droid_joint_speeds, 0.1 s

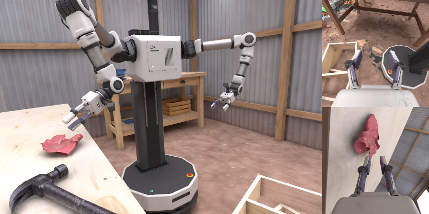R joints 123 40 127 44 82 68, 426 -565 853, 25 -84 -49, 35 -39 85, 26. L joints 105 51 119 58 -44 -11, 340 252 757, 15 -89 -43, -99 -17 0, 70. Torso joints 607. Camera 1146 -615 1035, -84 49 -22, 51 86 -6

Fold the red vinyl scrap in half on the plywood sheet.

[-0.38, -0.11, 0.01, -0.30, 0.34, 1.02, 0.73, 0.00, 0.00, 0.00, -0.01, 0.00, 0.00, 0.27, 0.000]
